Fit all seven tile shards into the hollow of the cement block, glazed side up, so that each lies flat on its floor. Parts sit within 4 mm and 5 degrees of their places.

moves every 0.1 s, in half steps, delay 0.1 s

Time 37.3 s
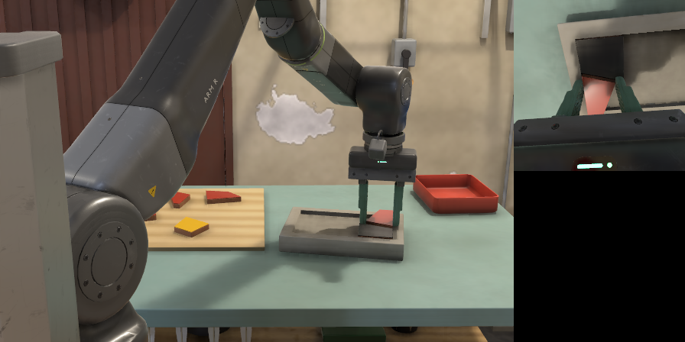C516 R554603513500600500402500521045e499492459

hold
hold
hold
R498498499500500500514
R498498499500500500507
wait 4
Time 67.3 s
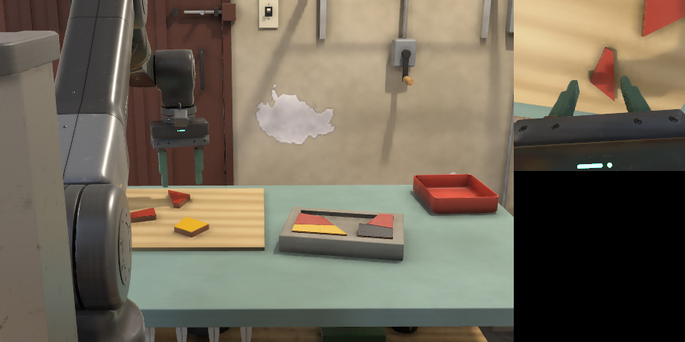C516 R462601564501600499403501475058e449505481

R496506502
R498504499
hold
hold
R501498498
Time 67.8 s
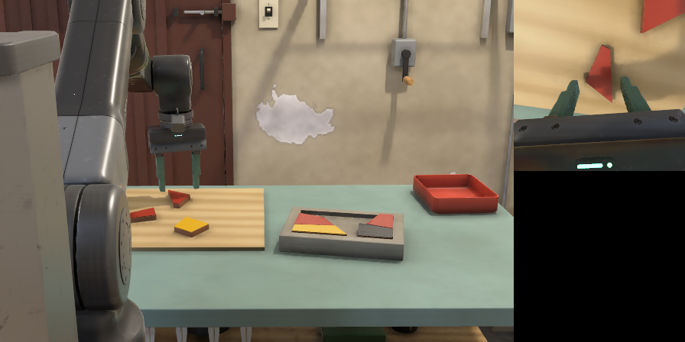C516 R461603565501600499403501475058e449506482

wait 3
R501498498
hold
R502498497
hold
R501498498
hold
hold
R501502498
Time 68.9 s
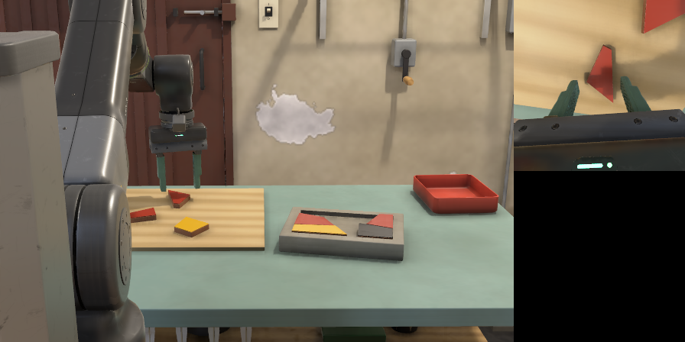C516 R461603565501600499403501475058e449506482

R500506500
R500510500
R499510502
R500510500502502501500
R500510500
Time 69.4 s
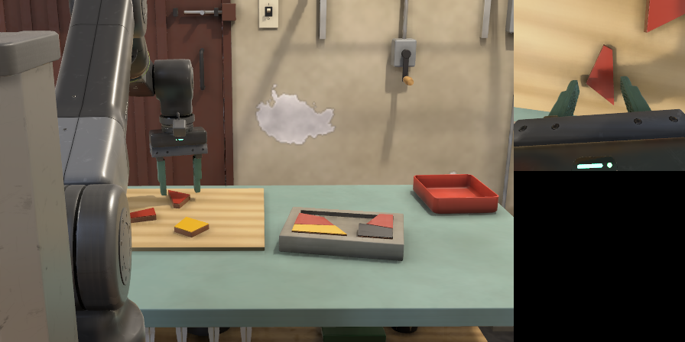C516 R461605566501600500403501475058e449508483

R500508500500500500500
R498504499
R499502497
hold
R500500496
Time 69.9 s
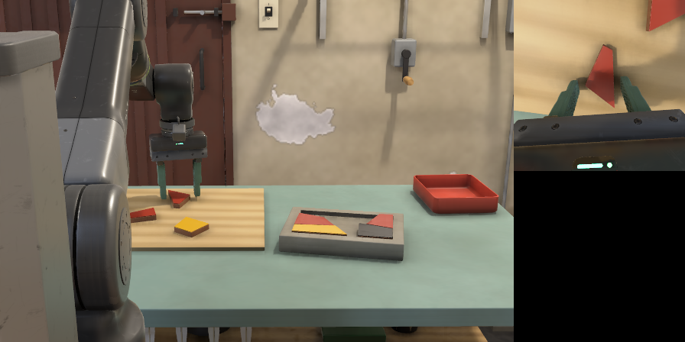C516 R461607566501600500403500475058e449509483

R499500497
hold
hold
R501498498500500500494
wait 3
R499498497500500500494
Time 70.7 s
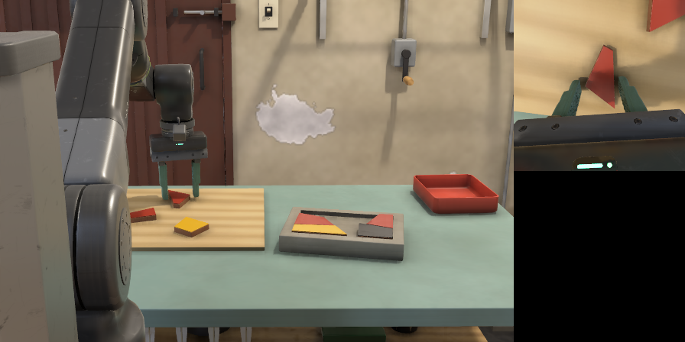C516 R461607566501600500403500475052e449509483

hold
R499498497500500500494
hold
R501498498500500500494
hold
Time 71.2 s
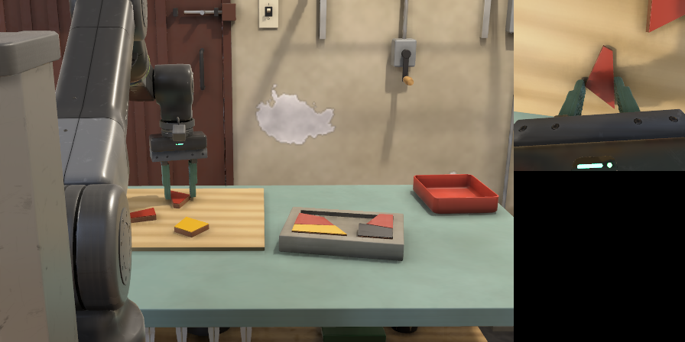C516 R461607566501600499403500475040e449509483

R501498498500500500494
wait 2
R499488497
R502476497
R510466492
R520462484
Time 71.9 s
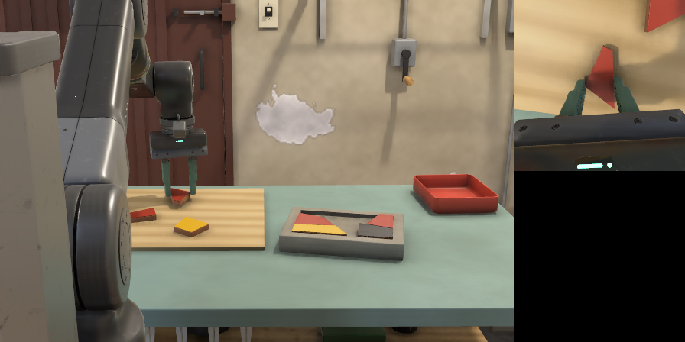C516 R461605565501600499403500475040e449507483

R537464472
R554470461500498500500
R563478457
R563484457500498500500
R563488457
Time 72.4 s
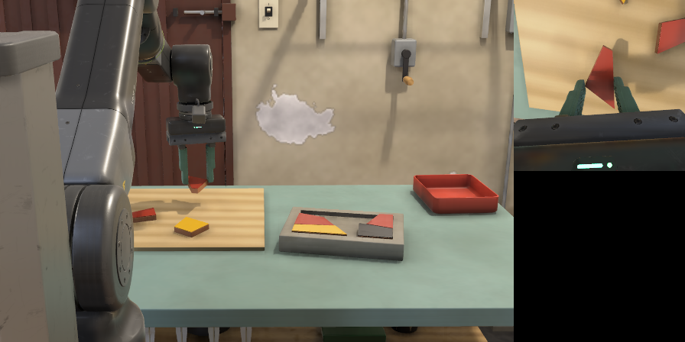C516 R472597558500600500403500474040e455498477

R563490455500498500500
R564490453
R564492456500498500500
R564496456500496500500
R561498456
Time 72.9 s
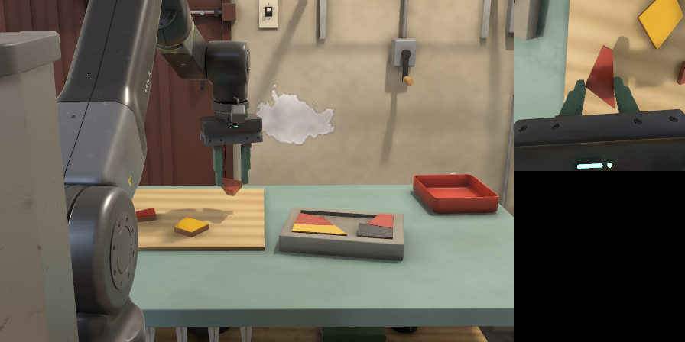C516 R490595546500600500404500473040e464490470

R560496455500498500500
R563496455498498499500
R564498456499498497500
R563502457500496500500
R563502457
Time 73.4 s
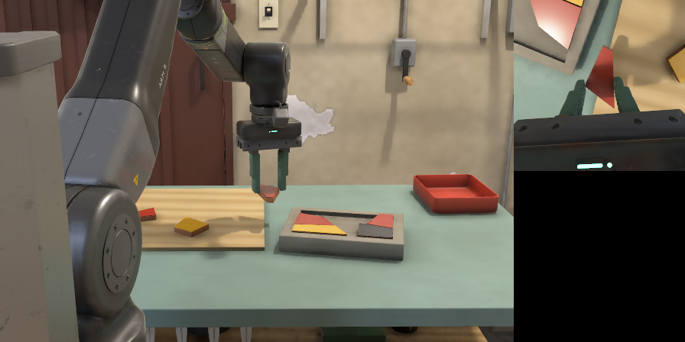C516 R508595535500600500405500470040e473486464

R564500456500498500500
R563500455
R561502454501498498500
R561508454
R560510455
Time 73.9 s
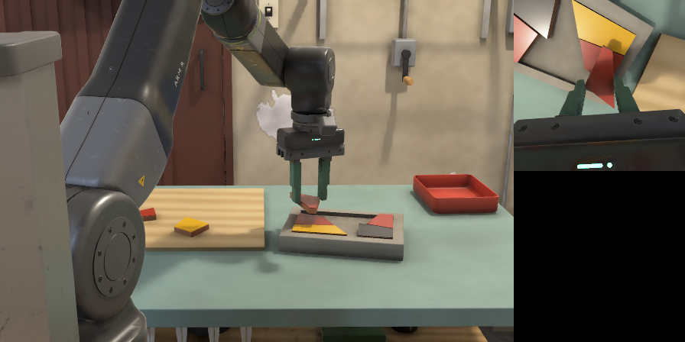C516 R526596523500600500405500468040e483484460

R551512461
R540512471498498499500
R525510483
R514510490500500500500
R506506494
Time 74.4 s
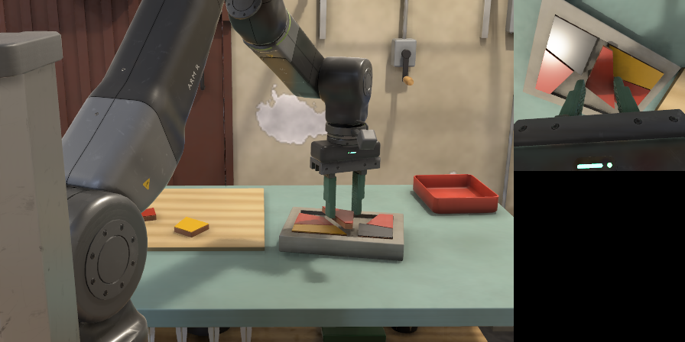C516 R539599514500600500406500467040e490486458

R502504497
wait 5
R497498498
hold
hold
hold
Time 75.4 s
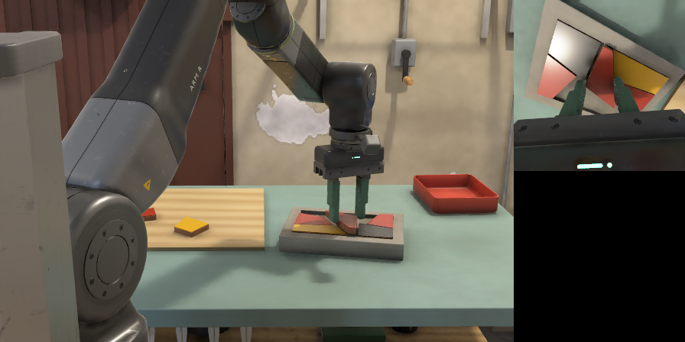C516 R540601514500600500406500467040e491486458

hold
R497500498
hold
R498502499
R499502497
R499504497
hold
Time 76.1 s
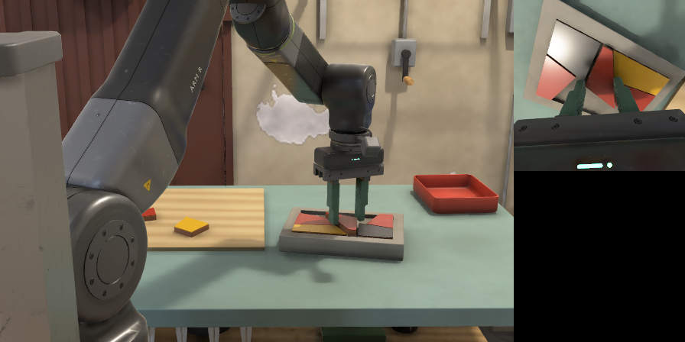C516 R540602514500600500406500467040e491487458

R498502499
hold
R499500497
hold
hold
hold
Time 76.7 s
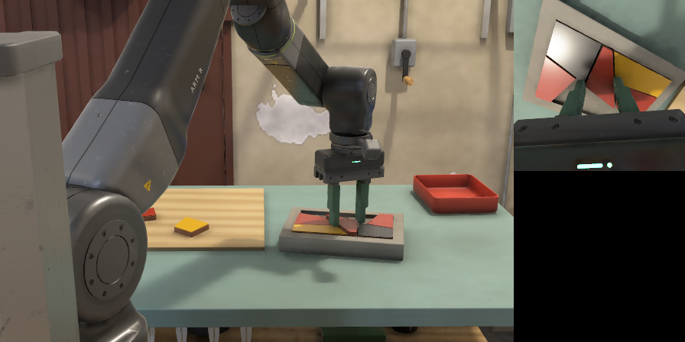C516 R540602513500600500406500467040e491487458

R497498498500500500514
R497498498500500500507
hold
hold
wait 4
R498486499501500498511
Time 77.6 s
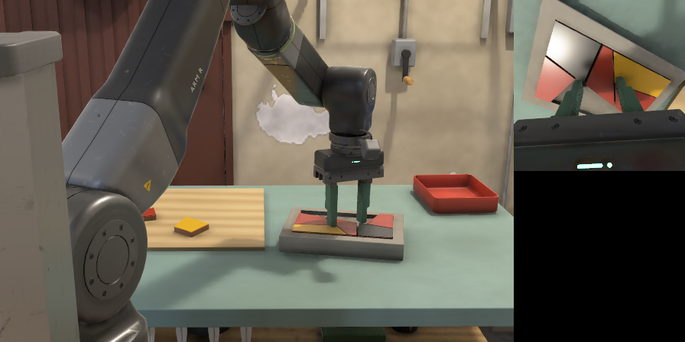C516 R540602513500600500406500467047e491487458

R494474498
R475472503500506500500
R455478511500510500500
R437484521500516500500
R424488525500522500500
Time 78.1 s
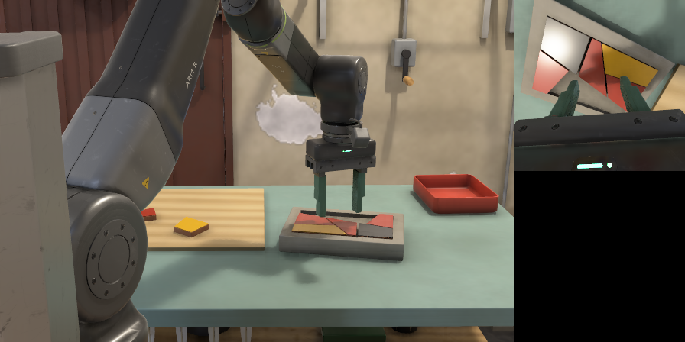C516 R535598515500600500404500471058e488484457

R420492525500526500500
R419494522500530500500
R424494518500532500500
R431492518502532501500
R437492517502532501500
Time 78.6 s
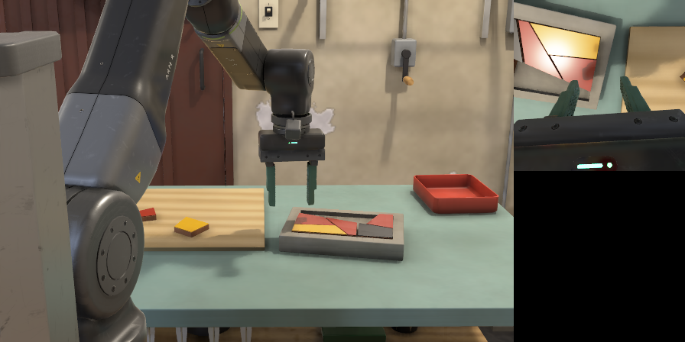C516 R514596521501600500400501496058e476481458

R437494517500534500500
R437496517500534500500
R437498517500532500500
R440498516502532501500
R440498516502534501500
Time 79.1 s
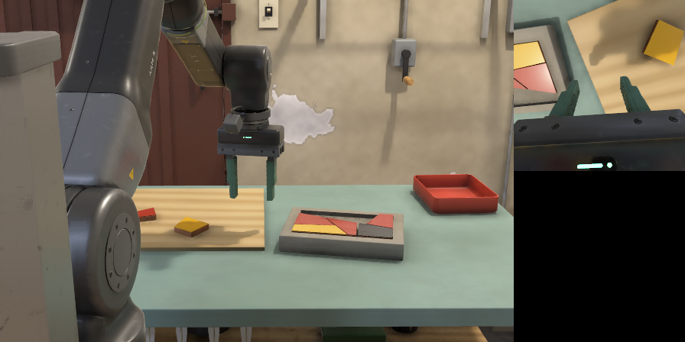C516 R496595526501600500404501528058e467480459

R438498515499534502500
R437500517499532502500
R436502518500532500500
R433504519502532501500
R427504517502534501500
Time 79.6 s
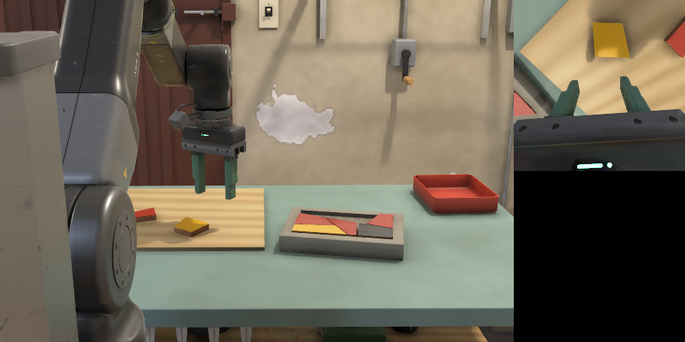C516 R479595531501600499417501556058e458481461

R423504520500534500500
R422510521500530500500
R424516522502526501500
R433518519502520501500
R448518514500510500500
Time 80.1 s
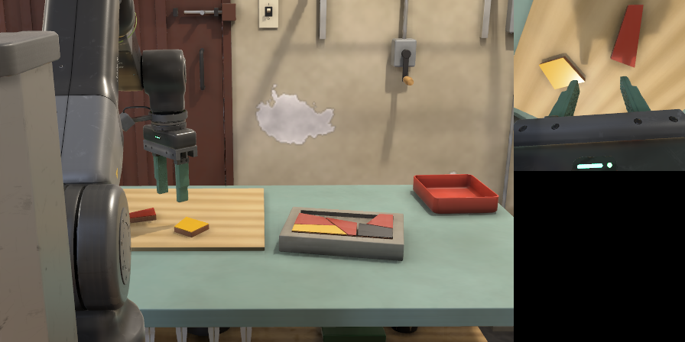C516 R458598537500600500438500578058e448484464

R467516510500504500500
R482512505
R492508502
R494504501
R496502500
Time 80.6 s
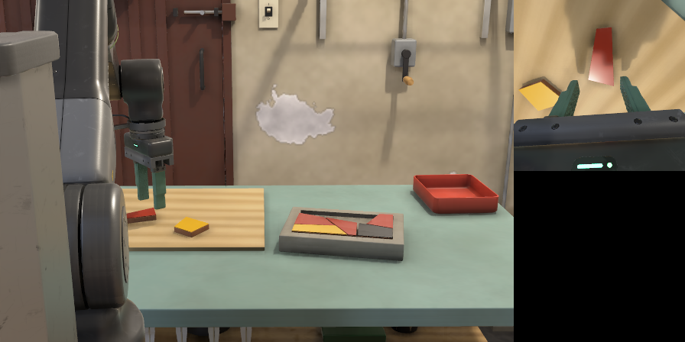C516 R449602540501600500442501581058e443487467

hold
hold
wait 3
R504500498
hold
hold
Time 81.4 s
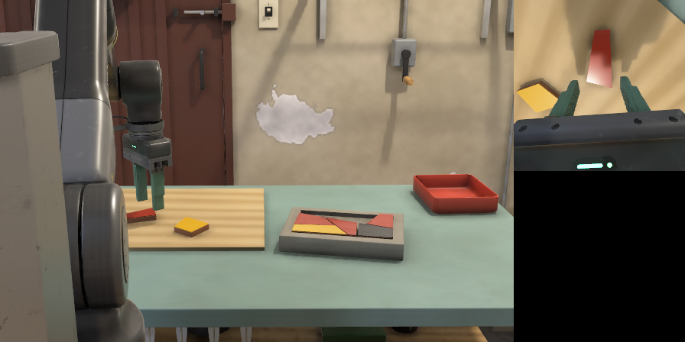C516 R449603540500600500442500581058e443488467

hold
R499500497
R499504497
R501510498
R501514498
R498512499
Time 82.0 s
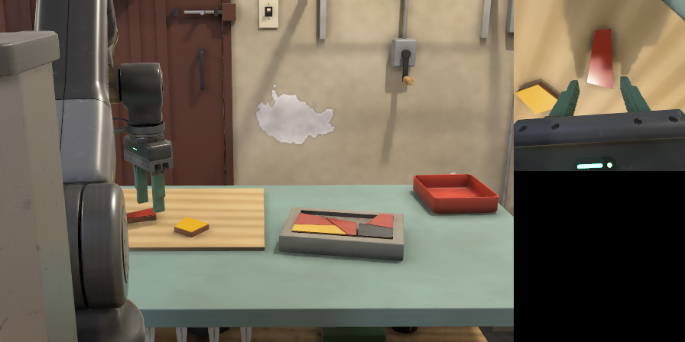C516 R449604540500600500442500581058e443488468

R498510499
R498508499
R499504497
R499502497
hold
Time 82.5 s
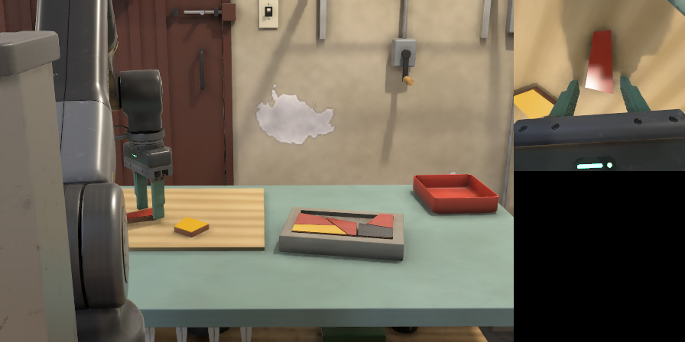C516 R449607540500600500442500581058e443490469

hold
hold
R501498498500498500493
hold
hold
R499498497500500500504
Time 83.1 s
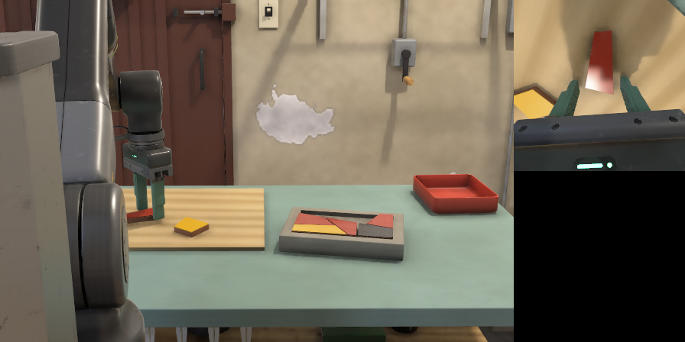C516 R449607540500600500441500581058e443490469

R499498497500500500493
hold
hold
hold
R501500498500500500493
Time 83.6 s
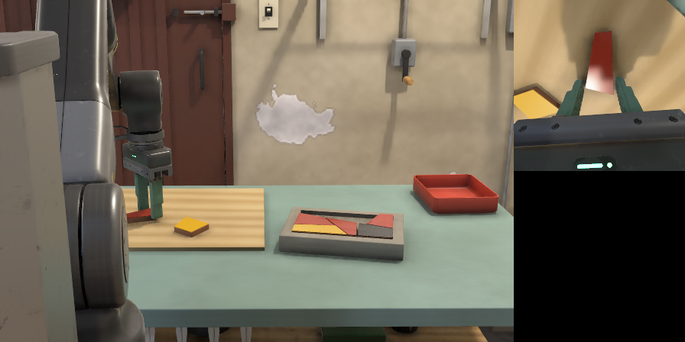C516 R449607540501600500441501581044e443490469

hold
R501498498502500501493
hold
hold
hold
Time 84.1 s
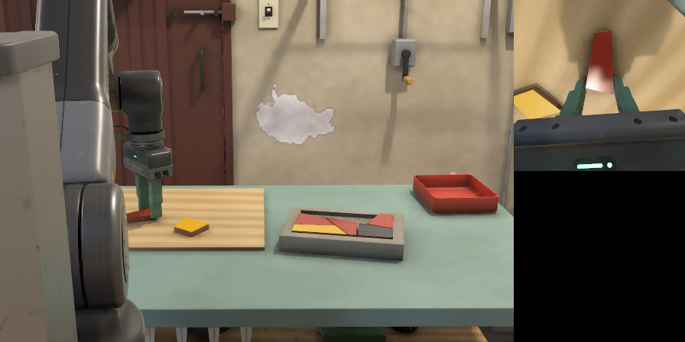C516 R449607540500600500441500581039e443490469

R501488498
R504476498500502500500
R517466496
R529462495500506500500
R549464491500510500500
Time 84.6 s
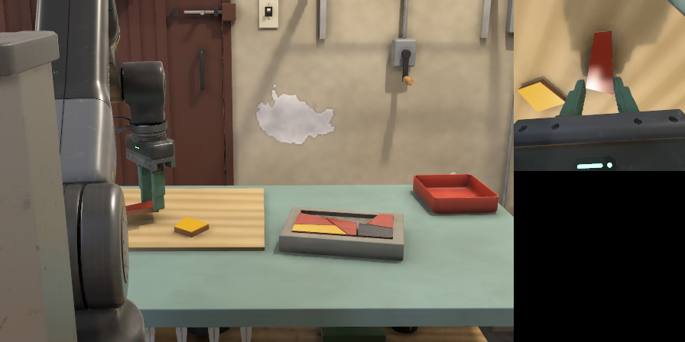C516 R451602540500600500442500581039e444488467

R565470487500514500500
R574476486500518500500
R576482482498518499500
R576488482498522499500
R577492483500526500500
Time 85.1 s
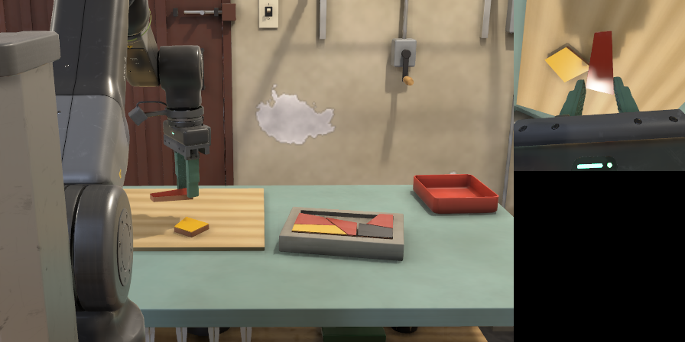C516 R470595537500600500455501589039e453483464

R576494485500526500500
R575494484500526500500
R576494485500528500500
R579494484500530500500
R581496485500530500500
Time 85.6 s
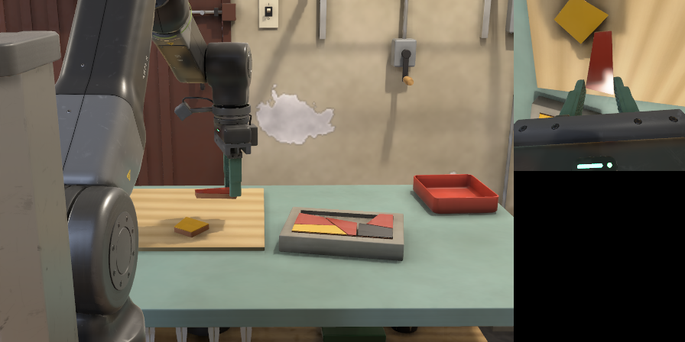C516 R491594533500600499480500598039e464482462

R580498487501528498500
R576500485501526498500
R575502484500524500500
R576502485500522500500
R577504488500522500500
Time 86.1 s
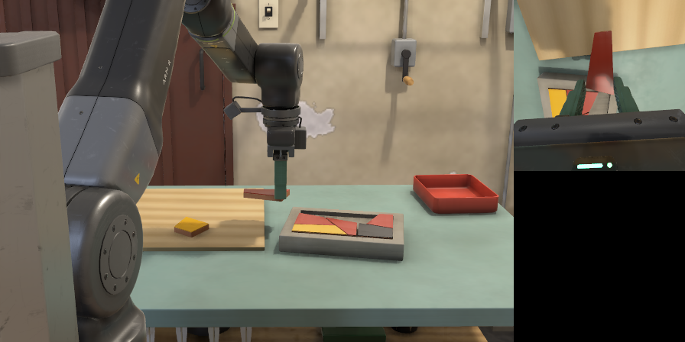C516 R512594530499600500505500600039e475484462

R575506487500520500500
R572506484500518500500
R562508485501512498500
R549510486501506498500
R531512492
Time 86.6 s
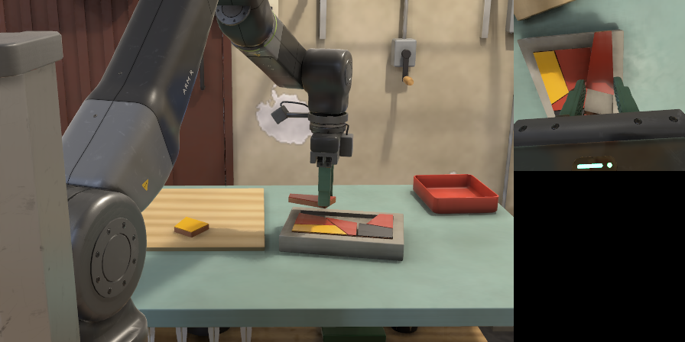C516 R532597526499600500521500598039e486489463

R516512494
R505508496
R502504497
hold
R499500497
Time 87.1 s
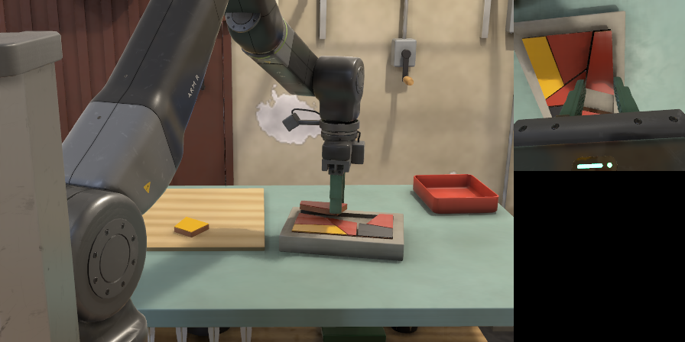C516 R536600526499600500521500598039e489491463

hold
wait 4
R497498498
R495498497
hold
hold
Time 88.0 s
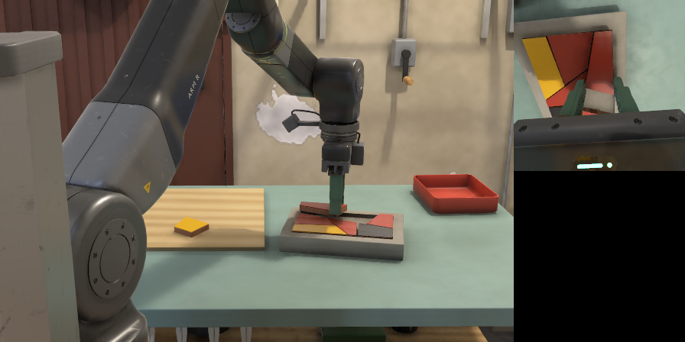C516 R536600525499600500521500598039e489491463

hold
R498498499
R500500500
R500502500
R499504497
R499504497
R499504497
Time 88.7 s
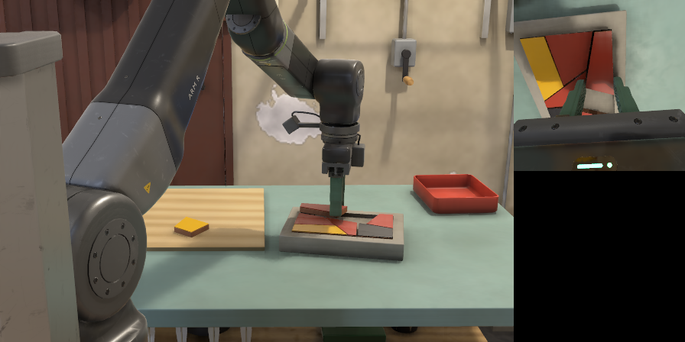C516 R536601525499600500521500598039e489491464

R498504499
hold
R497500498
hold
R497498501
hold
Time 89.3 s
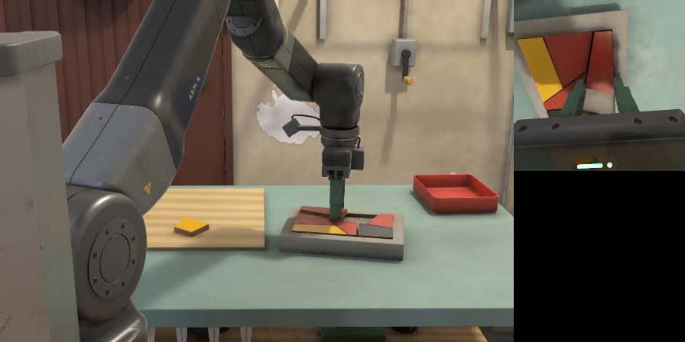C516 R536602525499600500521500598039e490492464

hold
hold
R497498498500498500500
hold
hold
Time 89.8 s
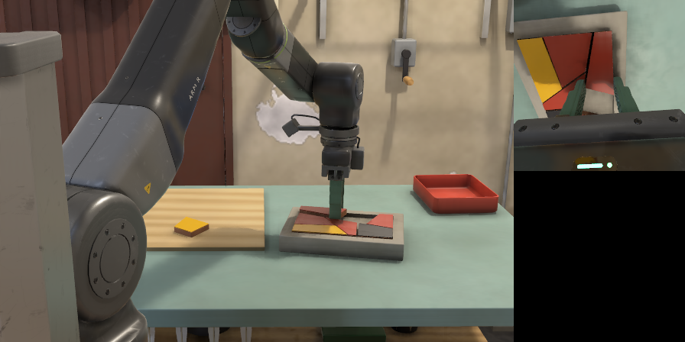C516 R536602526499600500520500598039e490492464

R498498499500500500514
R498498499500500500507
hold
hold
hold
hold
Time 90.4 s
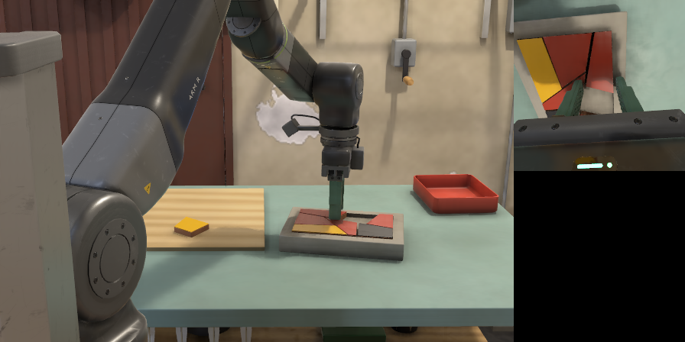C516 R536602526499600500520500598046e490492464

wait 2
R497486498500500500522
R495476497500498500500
R489476498500490500500
R482482498500480500500
R472486496500470500500
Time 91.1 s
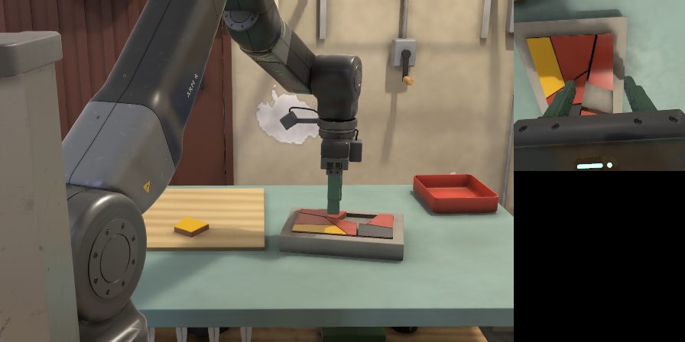C516 R534598526499600500515500599068e489490463

R461488494500466500500
R454492497500464500500
R456492498500464500500
R459492497500464500500
R462494497500466500500
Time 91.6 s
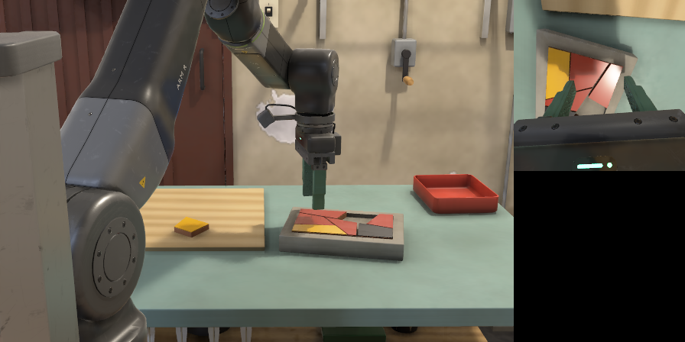C516 R524596525499600499482501598068e483486461

R463494498500466500500
R468496498500464500500
R473498497500464500500
R473498497500464500500
R473494497500464500500
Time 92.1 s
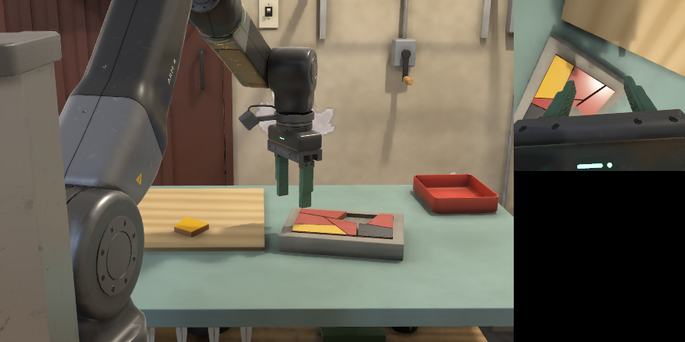C516 R516596525500600499453501588068e478483460

R472494496500466500500
R471496498500466500500
R472498499500464500500
R475498498500464500500
R473498497500464500500
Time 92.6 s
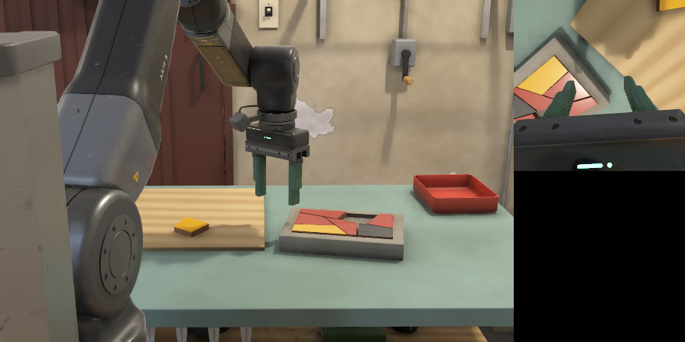C516 R508595524500600499424501565068e474481459

R473496497500464500500
R475496498502466501500
R475498498502466501500
R473500497500464500500
R473498497500464500500
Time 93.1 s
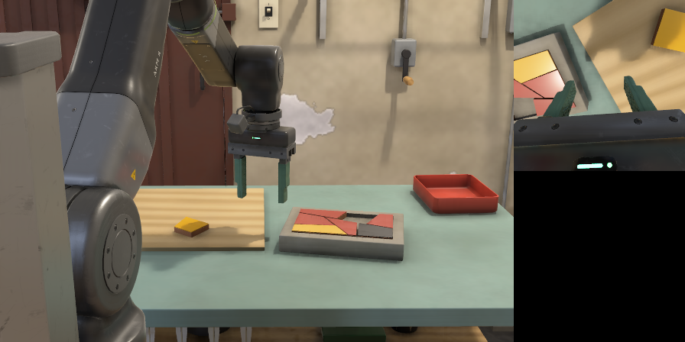C516 R502595524500600500407500536068e470480458

R473498497500466500500
R473498497500466500500
R473500497500464500500
R473500497500464500500
R473500497500464500500
